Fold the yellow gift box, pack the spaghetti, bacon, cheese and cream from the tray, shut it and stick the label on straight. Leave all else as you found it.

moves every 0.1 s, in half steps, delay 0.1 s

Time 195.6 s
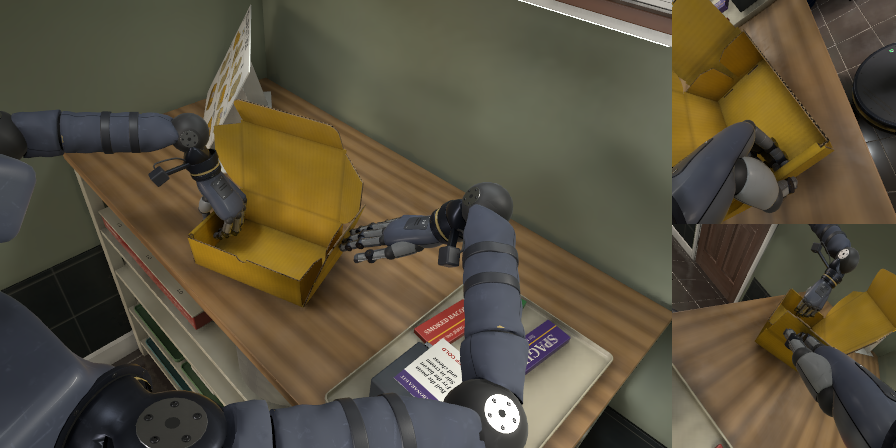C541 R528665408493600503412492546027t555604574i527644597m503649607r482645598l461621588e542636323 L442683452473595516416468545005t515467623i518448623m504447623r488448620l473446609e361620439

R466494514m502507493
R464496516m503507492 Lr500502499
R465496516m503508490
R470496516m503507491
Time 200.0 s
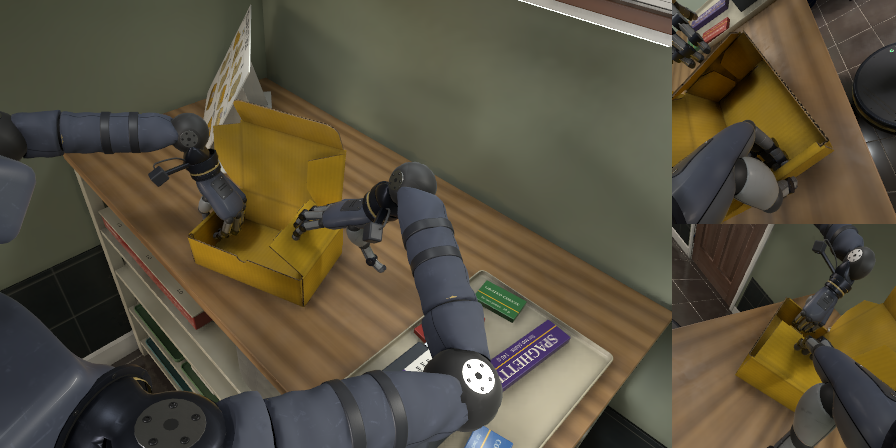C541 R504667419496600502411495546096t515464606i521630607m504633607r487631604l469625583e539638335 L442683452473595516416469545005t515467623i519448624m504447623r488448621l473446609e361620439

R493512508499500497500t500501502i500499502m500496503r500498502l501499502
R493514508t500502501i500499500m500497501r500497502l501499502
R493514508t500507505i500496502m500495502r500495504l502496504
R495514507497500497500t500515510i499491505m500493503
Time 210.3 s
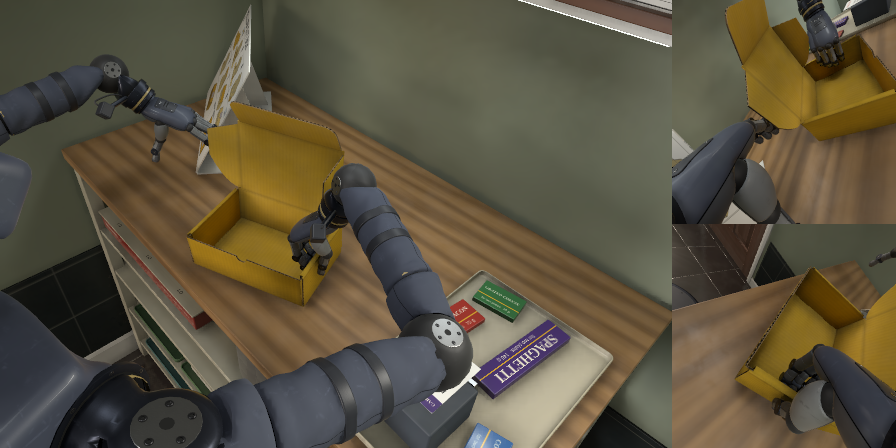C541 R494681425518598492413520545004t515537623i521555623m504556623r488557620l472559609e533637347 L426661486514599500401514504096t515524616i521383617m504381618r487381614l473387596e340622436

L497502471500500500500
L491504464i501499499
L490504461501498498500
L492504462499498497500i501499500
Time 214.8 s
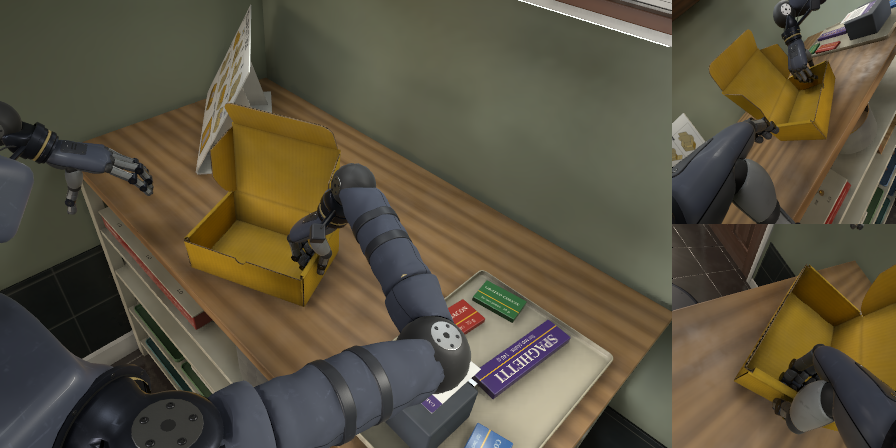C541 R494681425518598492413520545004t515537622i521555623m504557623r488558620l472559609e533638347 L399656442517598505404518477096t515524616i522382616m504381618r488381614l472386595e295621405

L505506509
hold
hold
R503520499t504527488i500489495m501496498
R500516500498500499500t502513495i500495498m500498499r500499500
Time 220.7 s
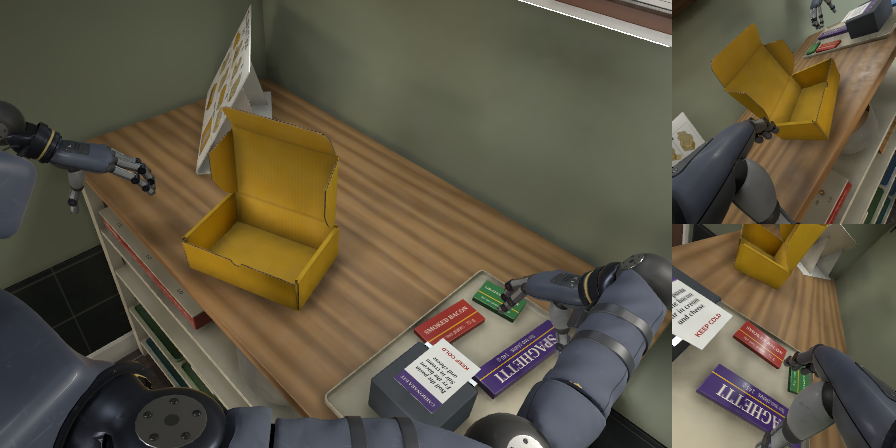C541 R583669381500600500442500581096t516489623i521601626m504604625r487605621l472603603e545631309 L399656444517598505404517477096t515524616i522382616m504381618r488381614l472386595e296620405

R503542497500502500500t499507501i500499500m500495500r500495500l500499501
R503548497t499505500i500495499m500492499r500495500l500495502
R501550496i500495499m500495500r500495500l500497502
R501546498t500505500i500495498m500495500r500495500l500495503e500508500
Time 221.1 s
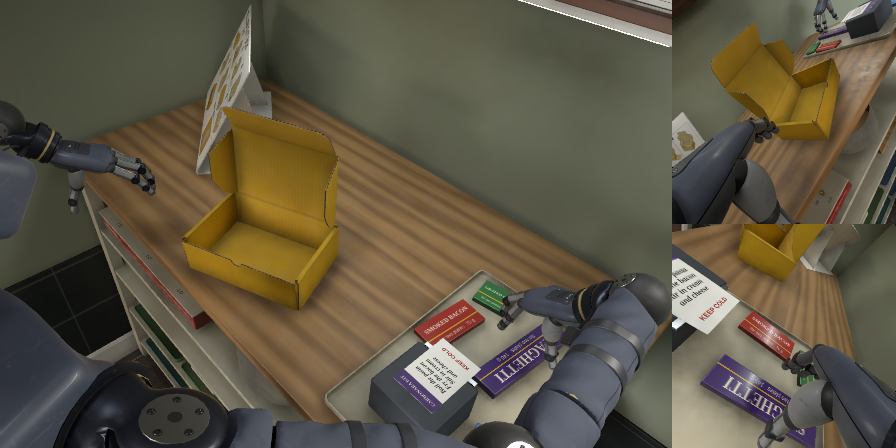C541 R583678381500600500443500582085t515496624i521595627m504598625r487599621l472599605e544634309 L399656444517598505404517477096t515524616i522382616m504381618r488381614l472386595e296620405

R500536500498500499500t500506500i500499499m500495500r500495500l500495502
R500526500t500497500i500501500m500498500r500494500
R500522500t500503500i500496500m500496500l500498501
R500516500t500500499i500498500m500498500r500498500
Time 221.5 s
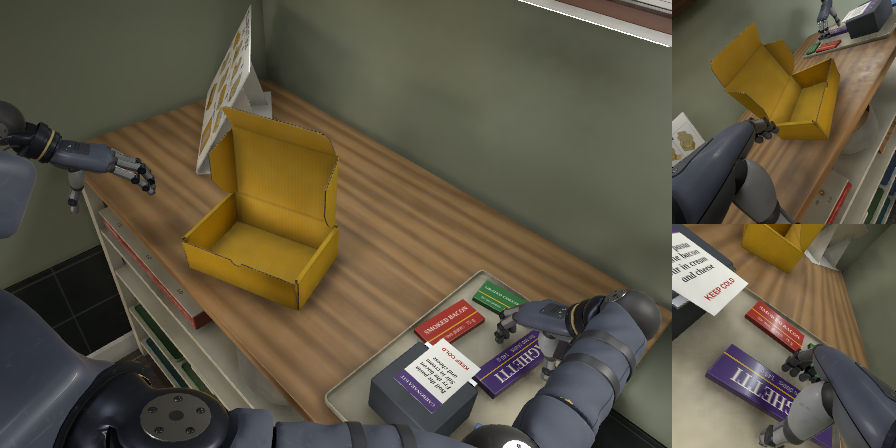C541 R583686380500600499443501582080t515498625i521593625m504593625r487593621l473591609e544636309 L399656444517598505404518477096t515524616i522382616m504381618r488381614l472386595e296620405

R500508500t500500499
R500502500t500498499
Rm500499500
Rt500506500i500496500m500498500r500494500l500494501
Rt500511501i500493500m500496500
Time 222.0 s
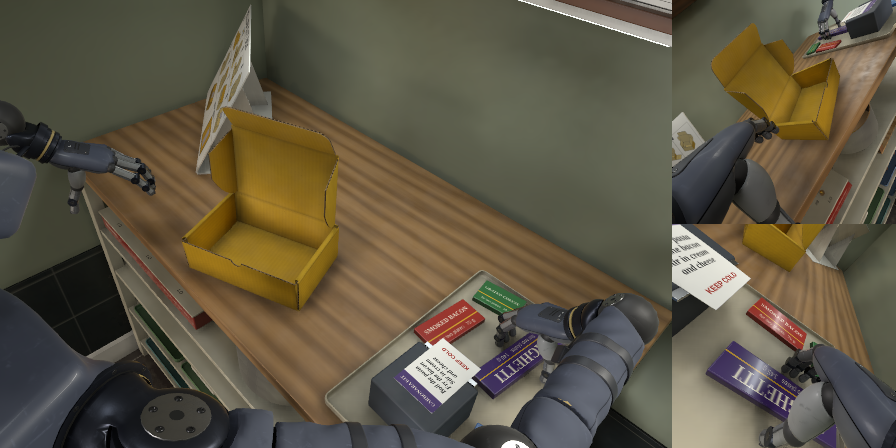C541 R583687381500600499443501582076t515500625i521591625m504591625r487592621l472593608e544637309 L399656444517598505404517477096t515524616i522382616m504381618r488381614l472386595e296620405

Rt501517500i500490500m500495500r500494500
Rt501515500i500490500m500494500r500495500l500497500
Rt501513499i500492500m500493500r500495500l500495500
Rt500512498i500490499m500490500r500491500l500491500
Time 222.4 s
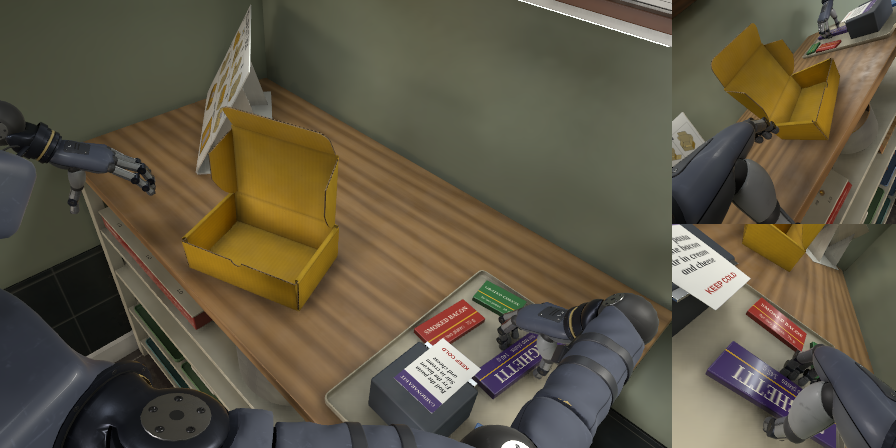C541 R583687381500600499443501582053t516515625i521581625m504586625r487584621l473586609e544637309 L399656443517598505404518477096t515524616i522382616m504381618r488381614l472386595e296620405

Rt500512497i500488498m500490499r500490500l500490500
Rt500513497i500486498m500491499r500490500l500491500
Rt500515497r500498500
Rt500517497i500490499m500496500r500499500
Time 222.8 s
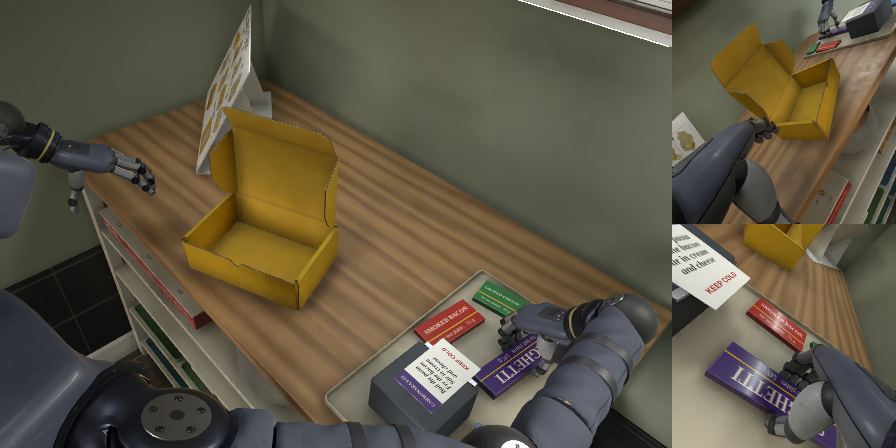C541 R583688381500600499443501582045t516516624i521576625m504577625r487576622l473575609e544637309 L399656444517598505404517477096t515524616i522382616m504381618r488381614l472386595e296620405

Rr500499500
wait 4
R499500497
hold
hold
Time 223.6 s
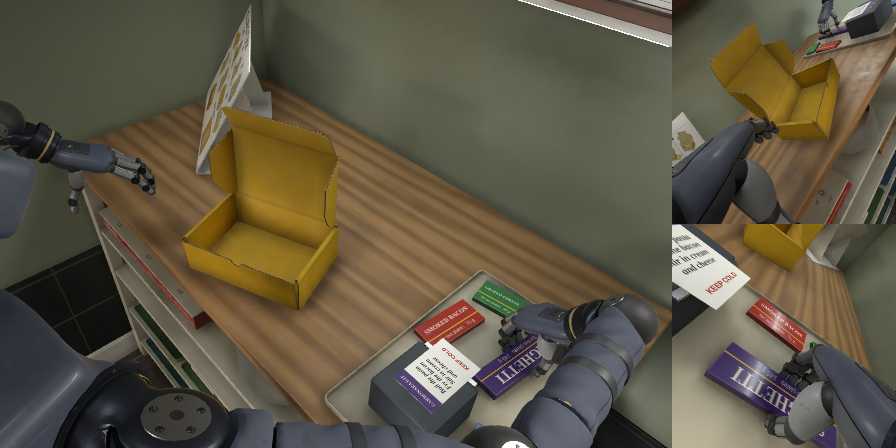C541 R583687380500600500443500582045t516516624i521576625m504577625r487577622l473572609e544637309 L399656444517598505404517477096t515524616i522382616m504381618r488381614l472386595e296620405

hold
R500478500
R502456501
R502438501
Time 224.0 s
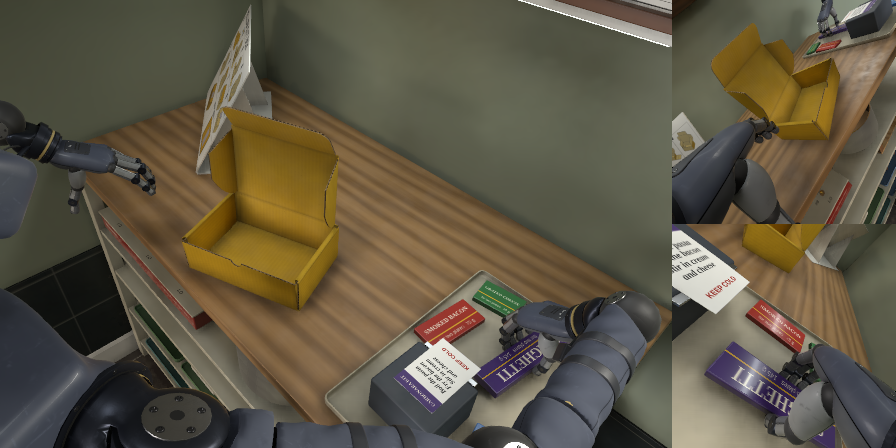C541 R584685380500600499443501582045t516516624i521576625m504577626r487577622l473572609e544636309 L400656444517598505404517477096t515524616i522382616m504381618r488381614l472386595e296620405

R501428503
R499430504
R496440505
R488454508499502502500
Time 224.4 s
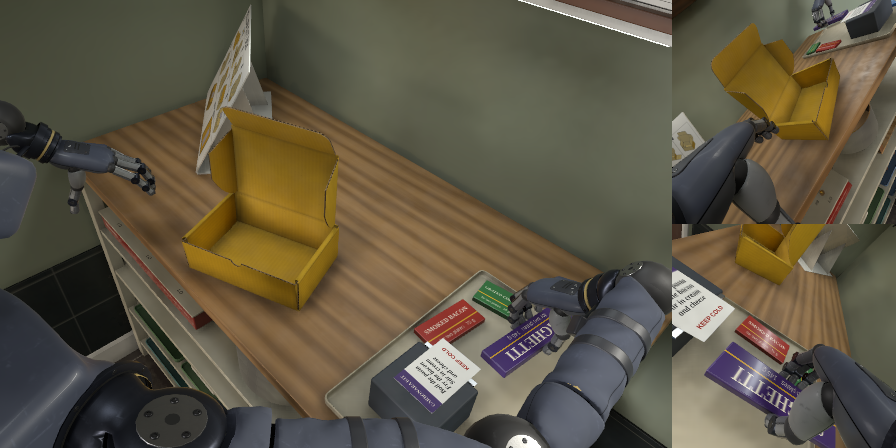C541 R584670381500600499443501582045t516516624i521576625m504577626r487577622l473572609e545632310 L399656444517598505404517477096t515524616i522382616m504381618r488381614l472386595e296620405

R478464511500506500500
R464466516500508500500
R451468521500512500500
R438472527502514501500e501492466
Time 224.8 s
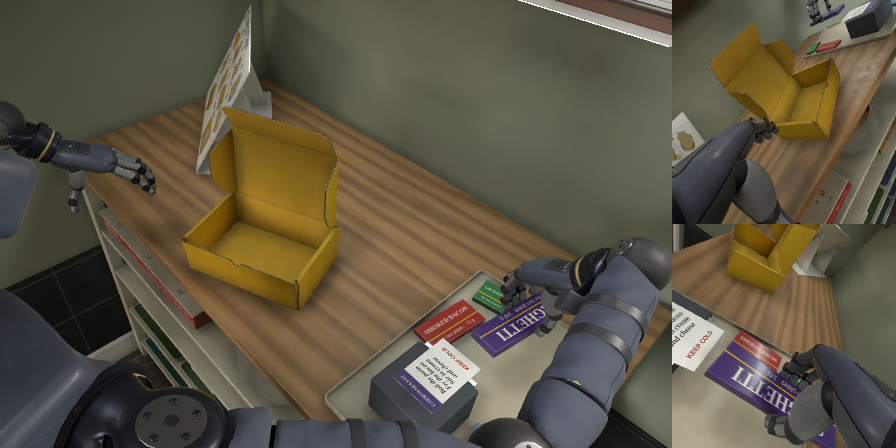C541 R578662384500600499447501585045t516516624i521576625m504577626r487577622l473572609e545630307 L400656444517598505404517477096t515524616i522382616m504381618r488381614l472386595e296620405

R428476529502518501500
R423478531500520500500
R417482534500520500500
R418486532501520503500
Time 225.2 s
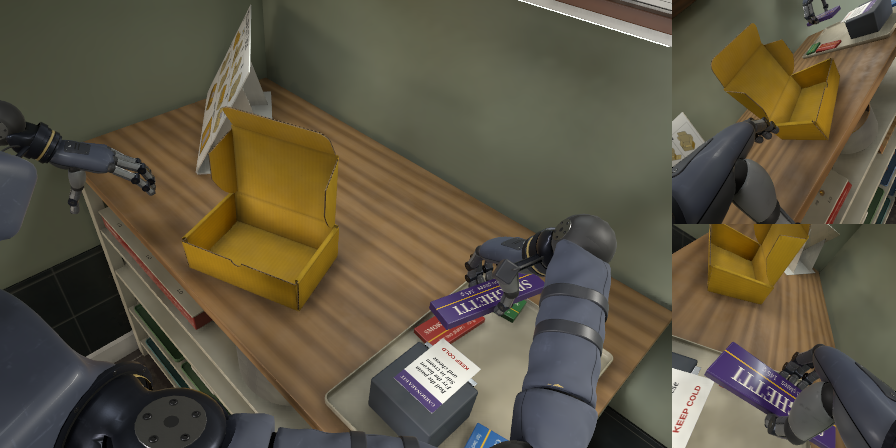C541 R562658391500600499459501591045t516516624i521576625m504577626r487577622l473572609e545629301 L399656443517598504404517477096t515524616i522382616m504381618r488381614l472386595e296621405

R419490530501520503500
R420494526500520500500
R418498523500520500500m500495499r501497499
R416498522500522500500
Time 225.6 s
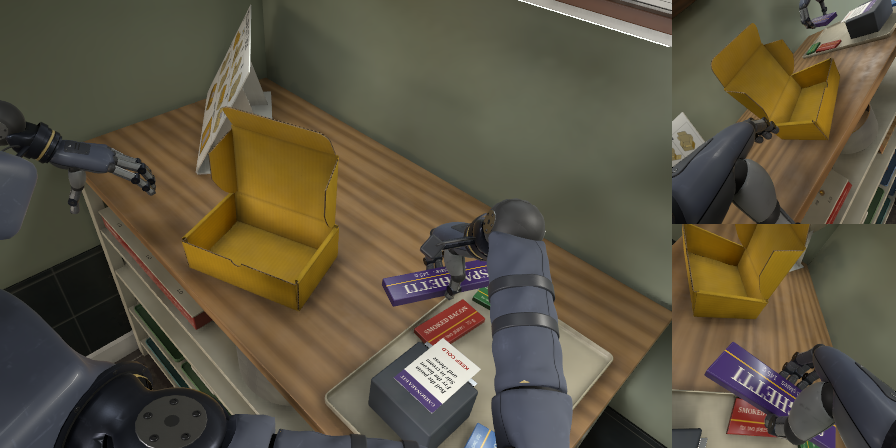C541 R544656397500600499473501596045t516516624i521576625m504577626r487577622l473572609e545629299 L399656444517598505404517477096t515524616i522382616m504381618r488381614l472386595e296620405

R414500521500524500500e502494512
R410498520502524501500
R407496517502524501500
R407498517499526502500
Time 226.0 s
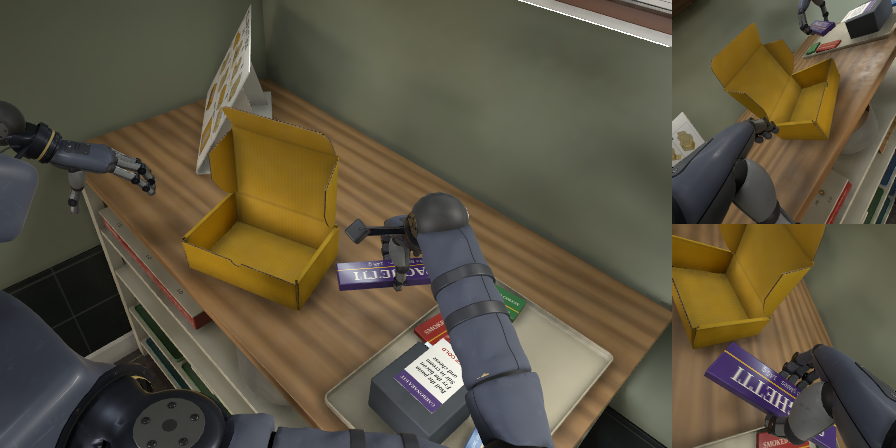C541 R525656401500600500490500600045t516516624i521576625m504577626r488577622l473572609e545628302 L399656444517598505404517477096t515524616i522382616m504381618r488381614l472386595e296621405

R409502517499528502500
R407502523500526500500
R407500527500526500500
R409500532500526500500
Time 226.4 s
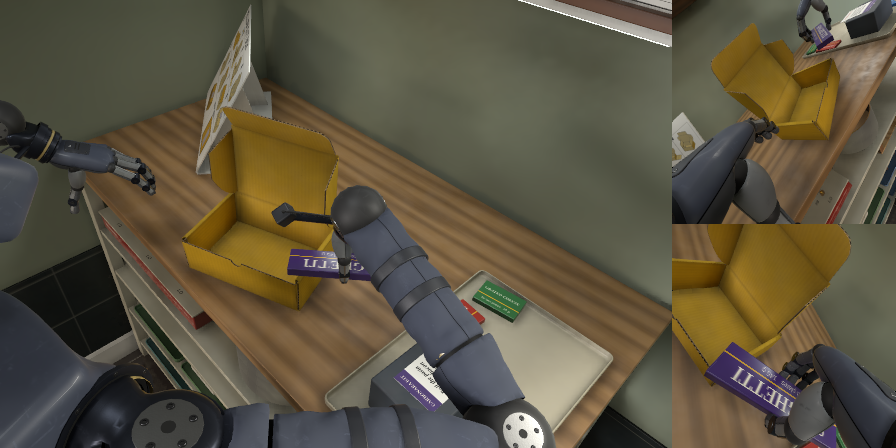C541 R505656406500600500510500599045t516516624i521576625m504577626r488577622l473572609e545629313 L399656443517598505404517477096t515524616i522382616m504381618r488381614l472386595e296621406

R412502536500524500500
R411502544500524500500e463492614
R412504553500524500500e450490618
R417506555500520500500e446494608
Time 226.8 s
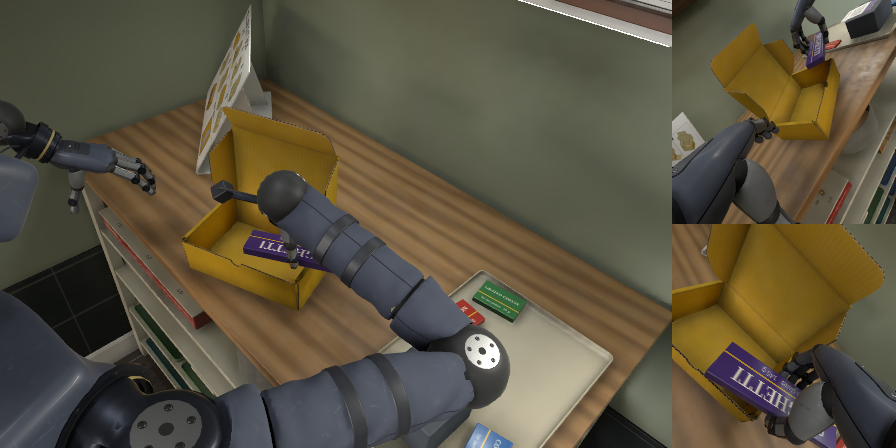C541 R485657415500600500529500596045t516516624i521576625m504577626r488577622l473572609e539629336 L400656444517598505404517477096t515524616i522382616m504381618r488381614l472386595e296621406

R427508553500518500500t501516497i499490498r500498499
R443510550500514500500
R456510549500508500500
R470516548500506500500
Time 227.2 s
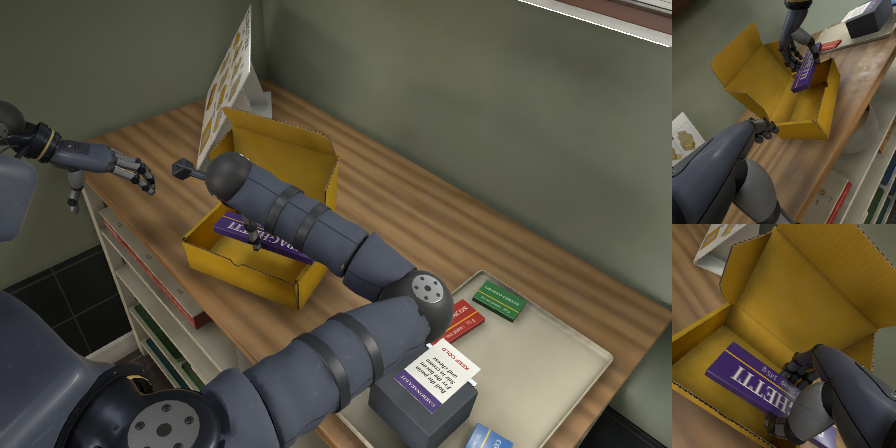C541 R471659427500600499540501592045t516516624i521576625m504577626r488576621l473572609e527628357 L399656444517598505404518477096t515524616i522382616m504381618r488381614l472386595e296621405

R480520550502506501500
R488524545502504501500
R494526536
R501532524
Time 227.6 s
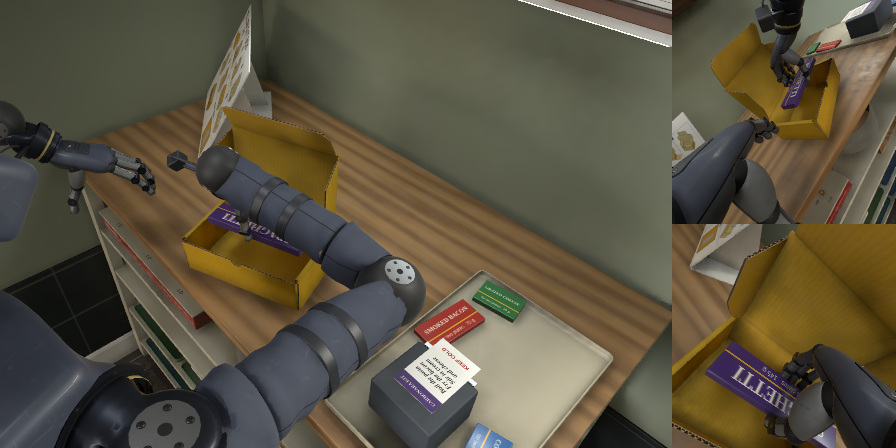C541 R466664437500600499543501590045t516516624i521576625m504577626r488576621l473572609e520630365 L399656444517598505404517477096t515524616i522382616m504381618r488381614l472386595e296621405

R507540516
R506550511e496520499
R504558510e497522497
R503556508
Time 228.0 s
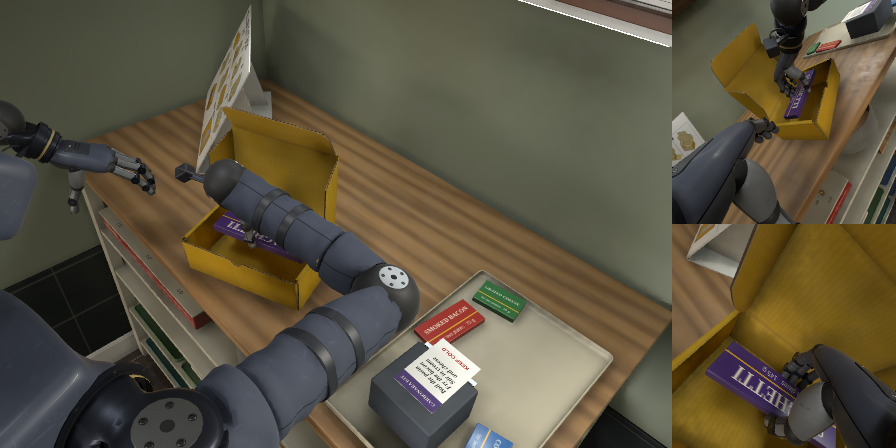C541 R468674441500600500543501590045t516516624i520576625m504577626r488576621l473572609e518634366 L399656444517598505404517477096t515524616i522382616m504381618r488381614l472386595e296621405

R502548505500502500500
R499538502
R498528499
R499522497
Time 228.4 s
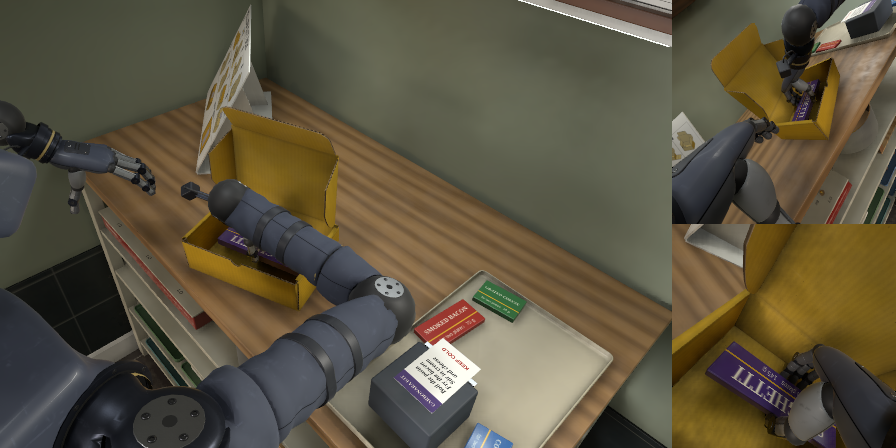C541 R468684442500600499544501590045t516516624i520576625m504577626r488576621l473572609e518640365 L399656444517598504404517477096t515524616i522382616m504381618r488381614l472386595e296620405

R500516500
R500510500
R500502500
hold
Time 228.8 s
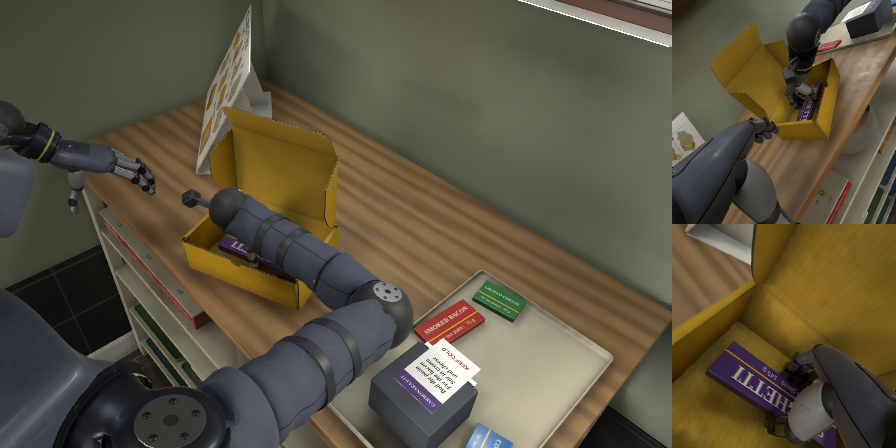C541 R467687442500600499544501590045t516516624i520576625m504577626r488576621l473572609e517642365 L399656444517598505404517477096t515524616i522382616m504381618r488381614l472386595e296620405

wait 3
Rt500516498m500495498r500499500
R503498499
hold
R500498500
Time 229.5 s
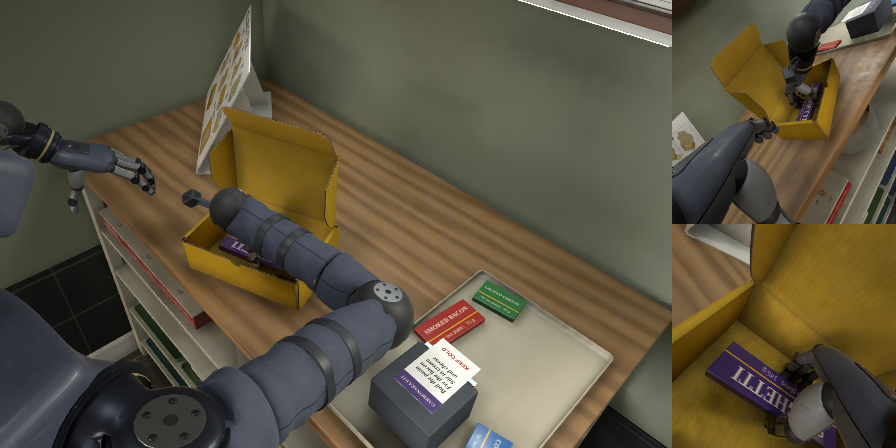C541 R468687442500600499544501590045t516516625i520576625m504576625r488576621l473572609e517642365 L399656444517598505404518477096t515524616i522382616m504381618r488381614l472386595e296620405

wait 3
R501500498t500513498i500493499m501496499
Rt500504500i500498500m500499500r500499500
Rt500499500i500501500m500501500r500501500l500501500
R500500500t500498500i500502500m500502500r500502500l500503500
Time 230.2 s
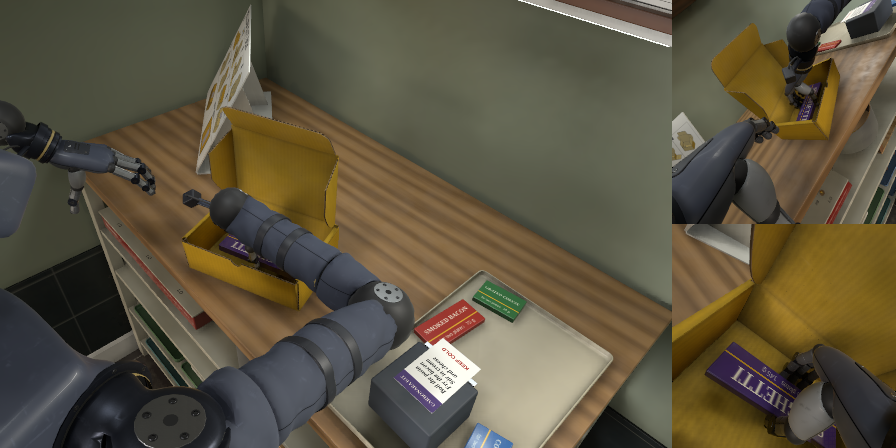C541 R468687442500600499544501590046t516516625i521576625m504576625r488577621l473572609e517642365 L399656444517598505404517477096t515524616i522382616m504381618r488381614l472386595e296620405

Rt500497500i500503500m500503500r500504500l500504500
Rt500496500i500504500m500504500r500505500l500505500
Rt500493500i500507500m500507500r500508500l500514500
Rt499495500i500506500m500506500l500512500
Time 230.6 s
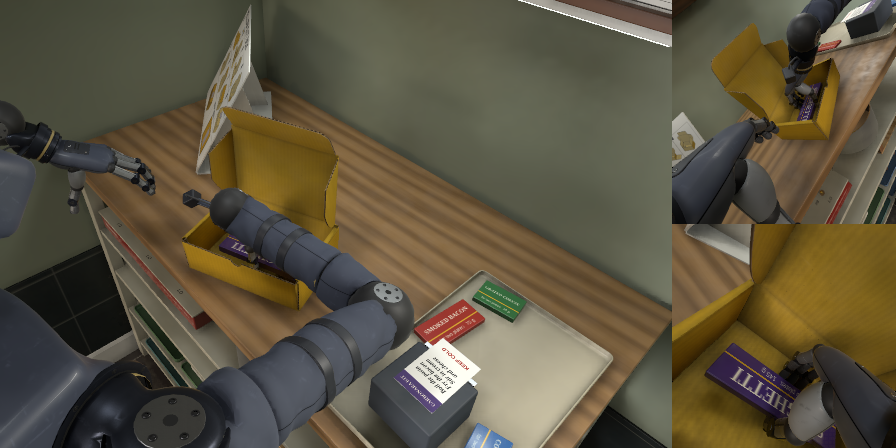C541 R468687442500600500544501590053t516512625i521580625m504580625r488580621l473576609e517642365 L399656444517598505404518477096t515524616i522382616m504381618r488381614l472386595e296620405

hold
hold
R500496500i500501500m500501500r500501500l500501500
R499480497m500501500
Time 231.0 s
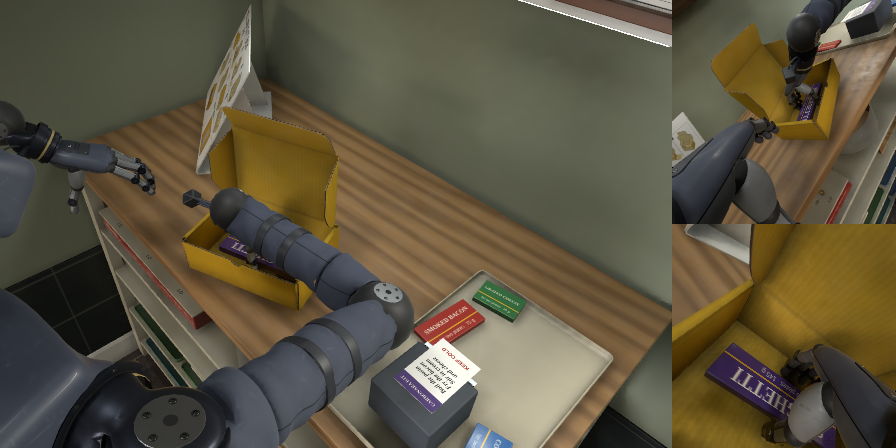C541 R468687442500600499544501590063t515507625i521585625m504585625r488586621l473588609e517642365 L399656444517598505404518477096t515524616i522382616m504381618r488381614l472386595e296620405

R499460497t500499500i500502500m500502500r500501500l500501500
R500442496e504466506
R498432495r500502500l500501500e504460506
R496436494m500501500e501466507
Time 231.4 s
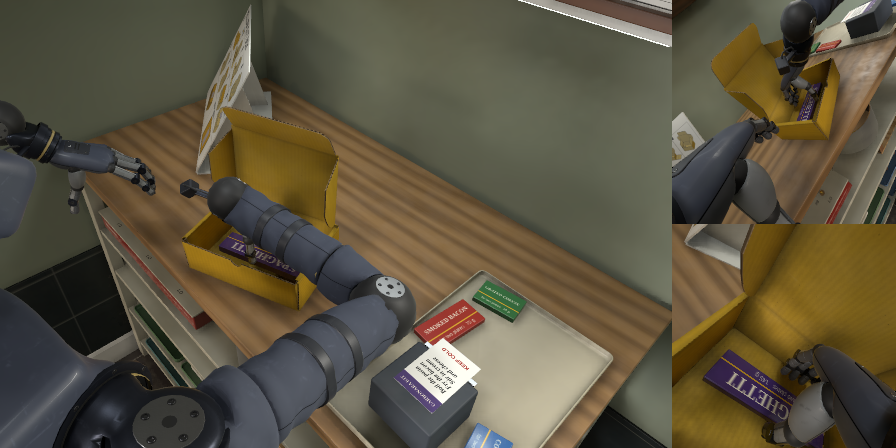C541 R468680441500600500544501590066t515506625i521587625m504587625r487587621l473590609e518638365 L399656444517598504404517477096t515524616i522382616m504381618r488381614l472386595e296620405

R496444490t500499500i500501500e503472503
R497452480500498500500
R501460466
R508470447500496500500
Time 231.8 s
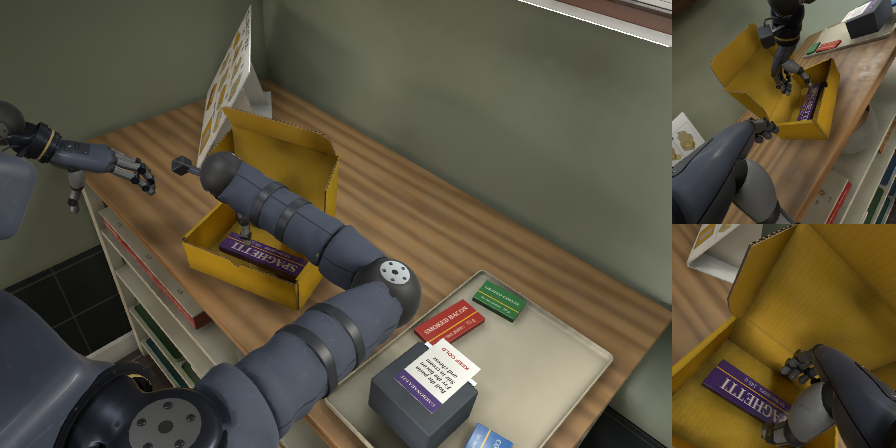C541 R467667439500600500544500590067t515506625i521588625m504588625r487589621l473589609e519631366 L399656444517598504404518477096t515524616i522382616m504381618r488381614l472386595e296621405

R515472435500494500500i500501500m500501500r500501500l500502499
R522476434498492499500
R534482438498488499500t500498499i500501500m500502500
R549488442500484500500
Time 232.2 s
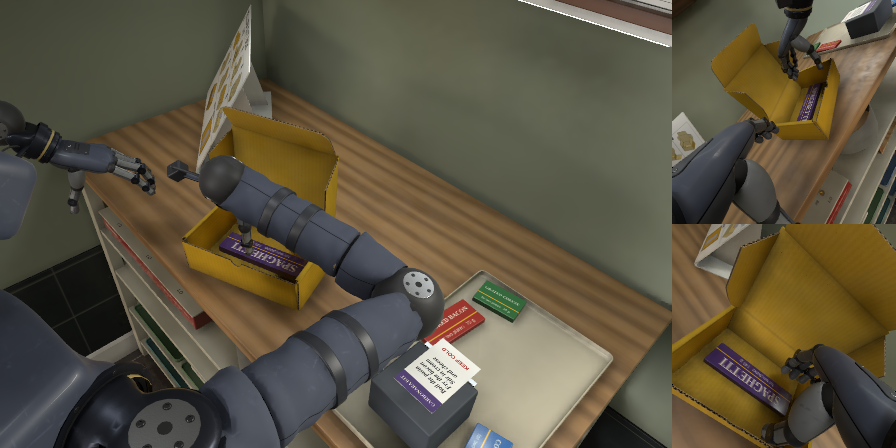C541 R470661426500600500540500592068t515506625i521589625m504588625r487589621l473588609e526629359 L399656443517598504404518477096t515524616i522382616m504381618r488381614l472386595e296621405

R563492446499480502500i500501500r500501500l499504499e558496409
R575494448497476501500t500499500
R583494449498472499500
R582496457500472500500
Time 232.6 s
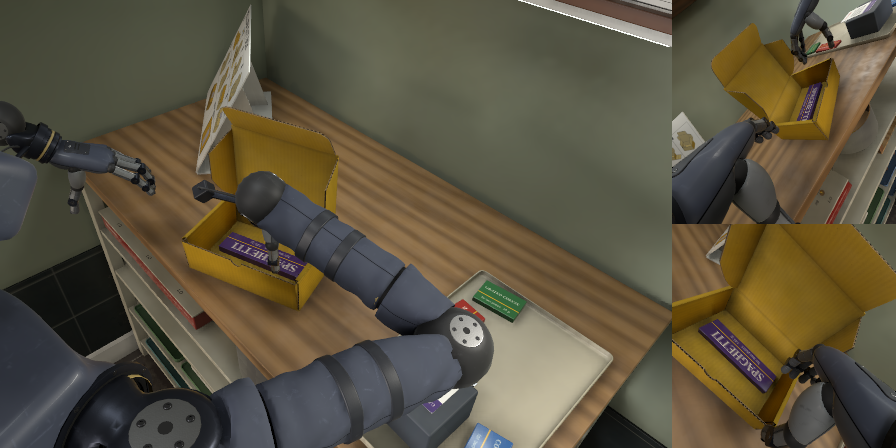C541 R483659414500600500526500597071t515504624i521590625m504590625r487590621l473591609e538629340 L399656444517598504404518477096t515524616i522382616m504381618r488381614l472386595e296621405

R580498467499472502500i500501500m500501500r500501500l500501500
R580498474500472500500
R580502478500472500500
R582504483500472500500
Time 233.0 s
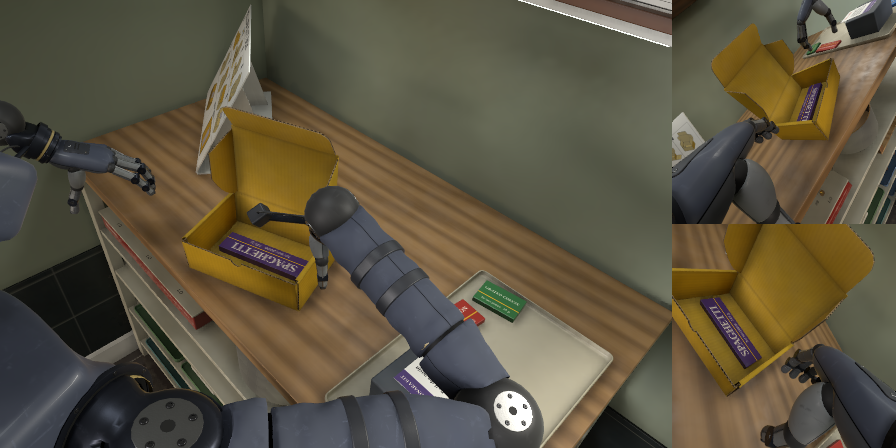C541 R501658406500600500504500600072t515503624i521590625m504590625r487591621l473591608e544629317 L399656443517598504404518477096t515524616i522382616m504381618r488381614l472386595e296621405

R582504488500470500500
R582506490500470500500
R580508493500472500500t500499500l499502499e500496472
R579506495500472500500e500496485
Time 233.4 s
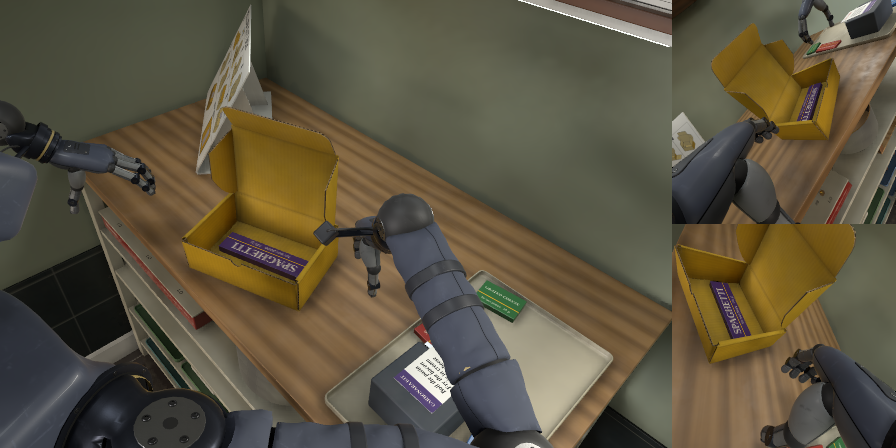C541 R518659403500600500482500598072t515503624i521590625m504591625r487591621l473591609e545630305 L399656443517598505404518477096t515524616i522382616m504381618r488381614l472386595e296621405

R578504495500472500500
R573508495500474500500
R569510493501476498500
R572514497501478498500
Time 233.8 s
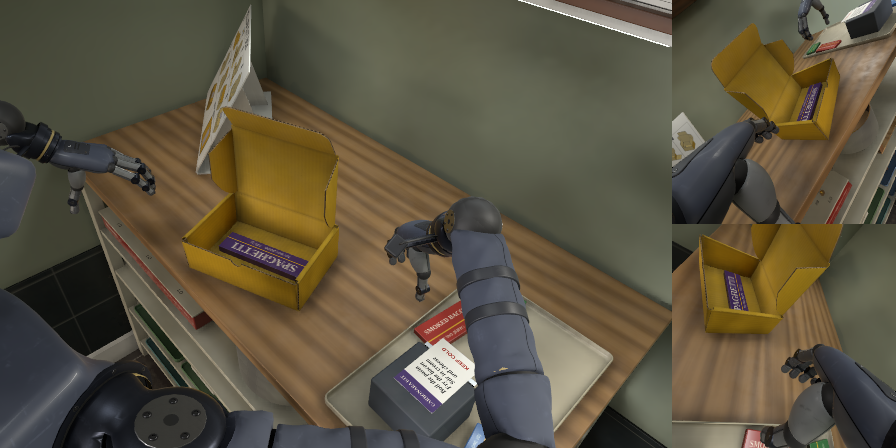C541 R535660402499600499463500593073t515502624i521590625m504591625r487591621l473590609e545630304 L399656443517598505404518477096t515524616i522382616m504381618r488381614l472386595e296620405

R576524498500478500500
R575532500500478500500
R572536503501480498500
R559538504499482497500
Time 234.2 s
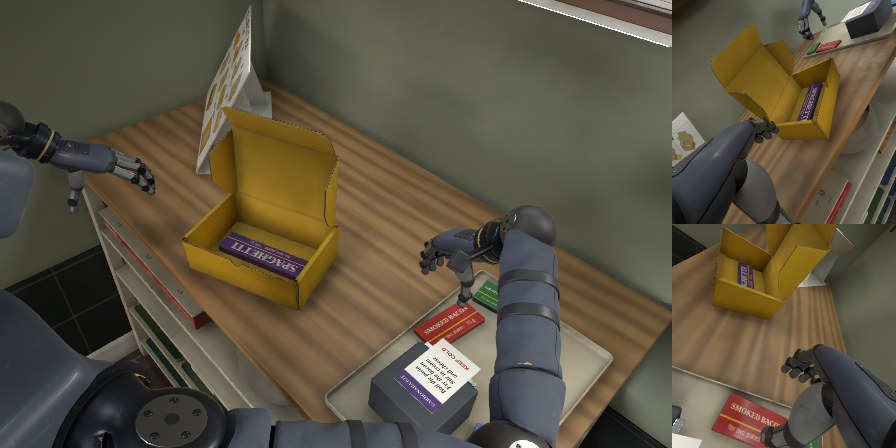C541 R551665401499600500448499585073t515502624i521590625m504591625r487591621l473590609e545632309 L399656443517598505404518477096t515524616i522382616m504381618r488381614l472386595e296620405

R542540504499486497500
R526544504501490498500
R516546502500494500500
R509540499500496500500e499506508
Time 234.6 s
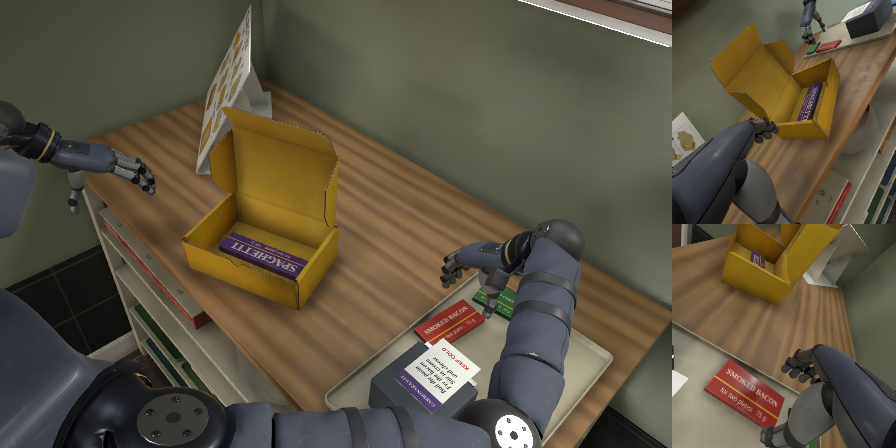C541 R561674402499600500439500579073t515502624i521590625m504591625r487591621l473590609e544635316 L399656444517598505404518477096t515524616i522382616m504381618r488381614l472386595e296620405

R504532500
R503518499501498498500
hold
hold
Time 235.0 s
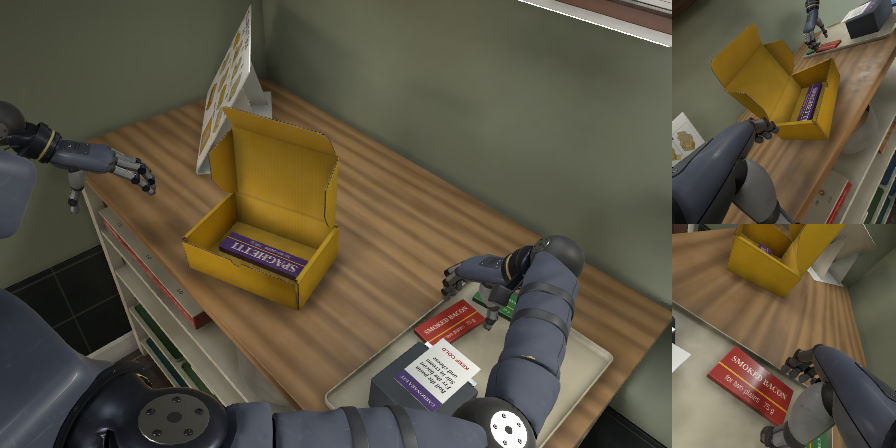C541 R563681402499600500437500577073t515502624i521590625m504591625r487591621l473590609e543637317 L399656444517598505404517477096t515524616i522382616m504381618r488381614l472386595e296620405

hold
R500502500
R498506499
R498508499
R498510499
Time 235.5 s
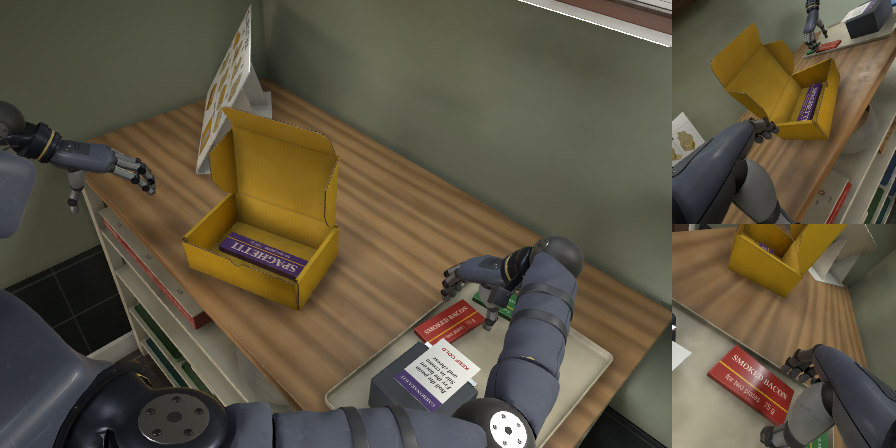C541 R563682402500600500437500577073t515502624i521590625m504591625r487591621l473590609e543637317 L399656444517598505404517477096t515524616i522382616m504381618r488381614l472386595e296620405

R498510499
R498510499
R498510499
R499512497
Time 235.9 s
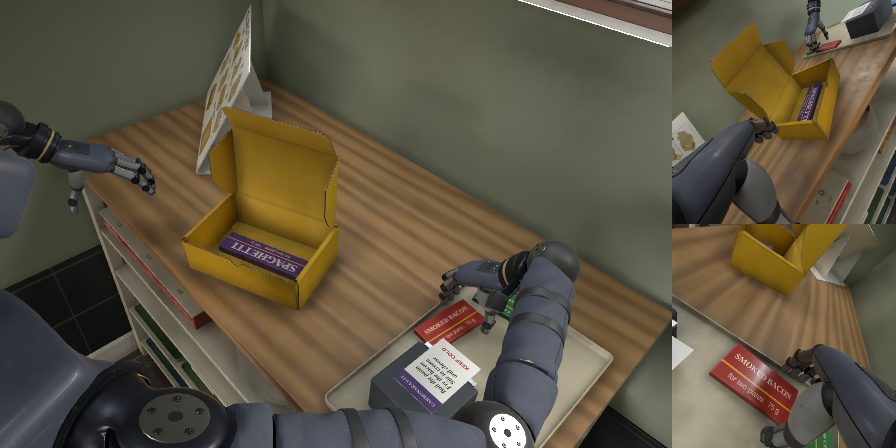C541 R562684402500600500436500577073t515502624i521590625m504591625r487591621l473590609e543638317 L399656444517598505404517477096t515524616i522382616m504381618r488381614l472386595e296620405

R499512497
R498510499
R498506499
hold
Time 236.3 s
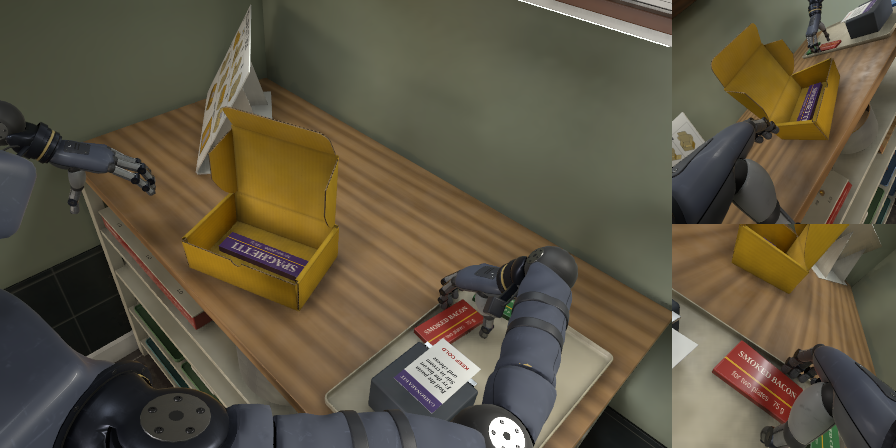C541 R562687401500600500437500577073t515502624i521590625m504590625r487591621l473590609e543639316 L399656443517598505404517477096t515524616i522382616m504381618r488381614l472386595e296620405

hold
R500504500m500502501
R501506498
Rm500503501
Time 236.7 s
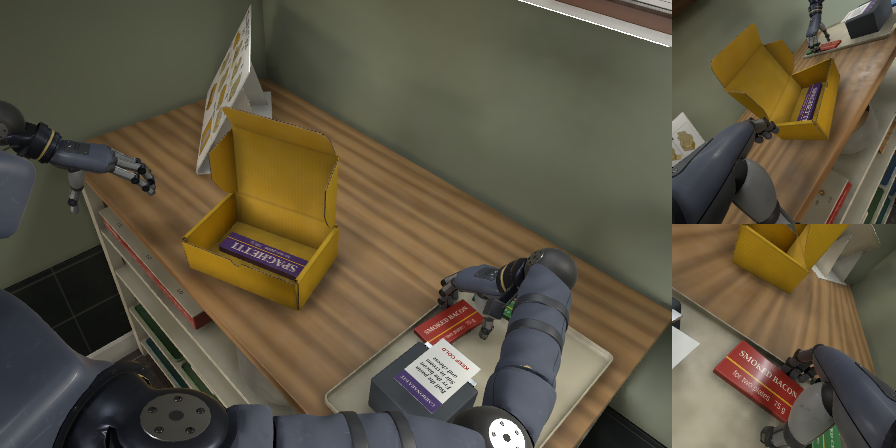C541 R562687401500600500437499577072t515502624i521590625m504589625r487591621l473590609e543639316 L399656443517598505404518477096t515524616i522382616m504381618r488381614l472386595e296620405

R500504500498500499500
Rm500503500
Rm500503500
Rm500504500
hold
Rt500502500m500501500r500499500l500502500
R500504500t500507501i500497501m500499500
R501502498t501512501i500494501m500497500r500496500l500499500
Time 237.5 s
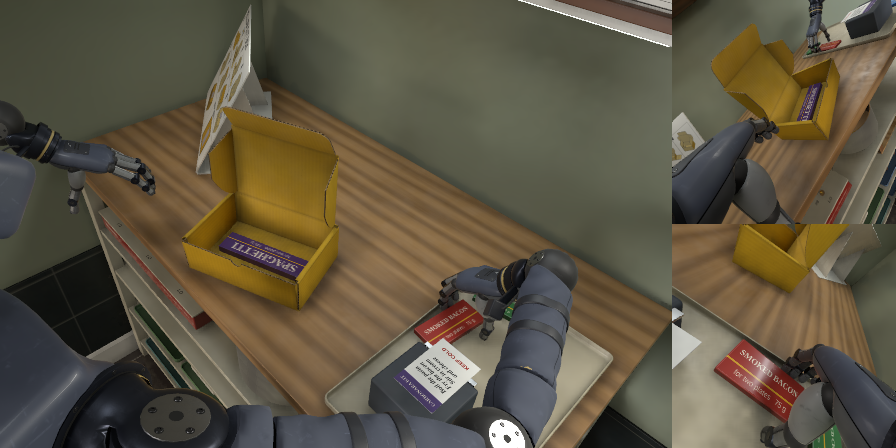C541 R562687401500600500437500577072t515503624i521591625m504590625r487591621l473591609e543639316 L399656443517598505404518477096t515524616i522382616m504381618r488381614l472386595e296620405

R503502497t501516500i500492500m500496500
R504500495t501511499r500494500l500495501
Rt500512498i500492499m500494499r500494500l500494500
hold
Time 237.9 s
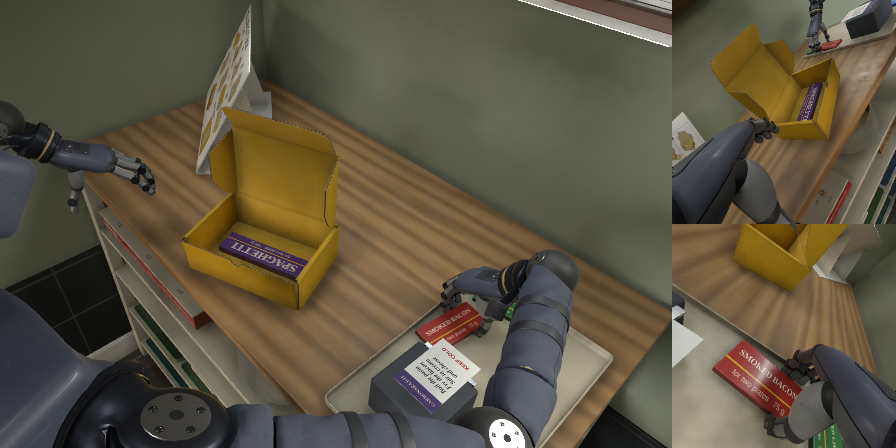C541 R563687400500600500437500577055t516515625i521586626m504586625r487585621l473587609e543639316 L399656444517598505404517477096t515524616i522382616m504381618r488381614l472386595e296620405

Rt500509499i500491500
Rt501510499
Rt501515498i500487499m500493500r500494500l499496500
hold
Rr500498500l500496500
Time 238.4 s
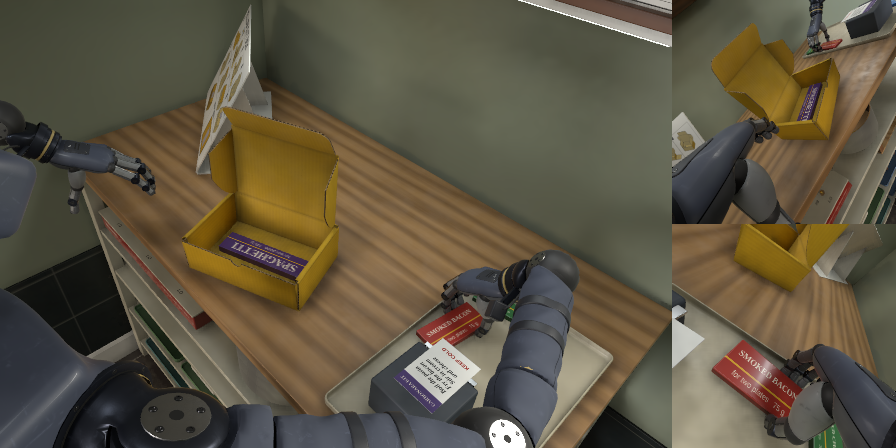C541 R563687400500600500437500577053t516515624i521584625m504583625r487581621l473581609e543639316 L399656444517598505404517477096t515524616i522382616m504381618r488381614l472386595e296620405

hold
Rt500517497m500496499r500499500
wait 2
R499490502
R500478504
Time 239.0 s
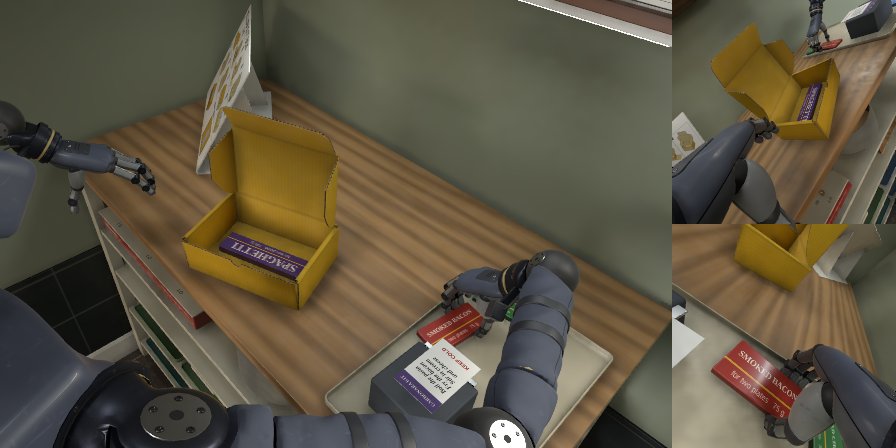C541 R563687400500600500437500577053t516515624i521583625m504582625r487581622l473579609e543639316 L399656444517598505404517477096t515524616i522382616m504381618r488381614l472386595e296620405

R499464508
R496456509
R495454507
R495456507
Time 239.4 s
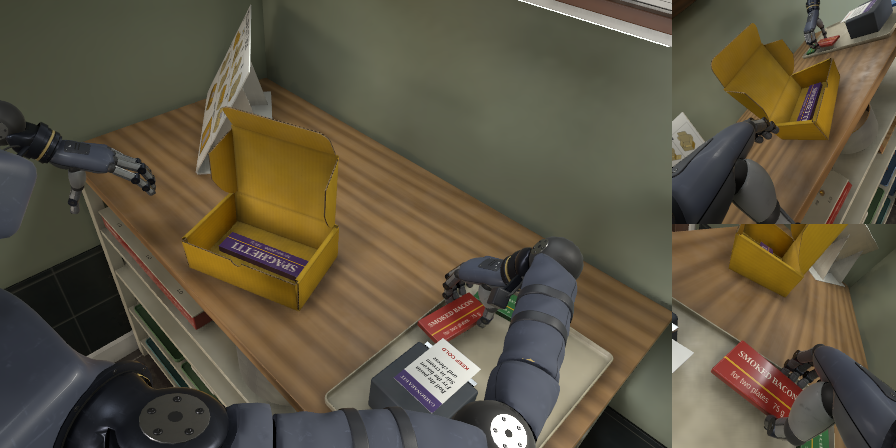C541 R563681402500600500437500577053t516515624i521583625m504582625r487581622l473579609e543637317 L399656444517598505404517477096t515524616i522382616m504381618r488381614l472386595e296620405

R491456505500502500500
R485454505500506500500
R478450506499510502500
R470448510500514500500e505478487
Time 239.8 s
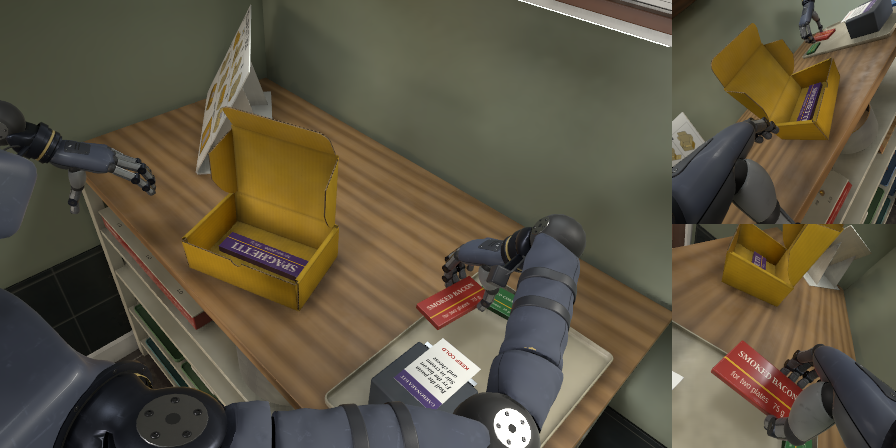C541 R561671403500600500438500579053t516515624i521583625m504582625r487581622l473579609e544634317 L399656444517598505404517477096t515524616i522382616m504381618r488381614l472386595e296620405

R466452510500518500500
R463458511500520500500
R458466513500520500500
R454476512499522502500
